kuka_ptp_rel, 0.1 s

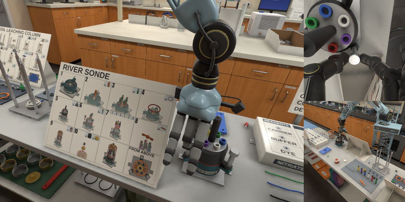R joints 24 50 -42 112 53 40 102, 400 -506 128, 0 0 -100, -93 36 0, 19, tips 0 -22 175, 30 99 175, 0 20 178, -30 105 172. Torso joints 605. Base. Camera 3 -413 480, 86 6 -51, 11 -99 6

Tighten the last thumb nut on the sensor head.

GRIP(4.4)
SET_thumb({thumb_x 0.0, thumb_y -4.0, thumb_z 2.3})
SET_middle({middle_x 0.0, middle_y 7.3, middle_z 3.4})
SET_ring({ring_x 0.0, ring_y -2.0, ring_z 2.0})
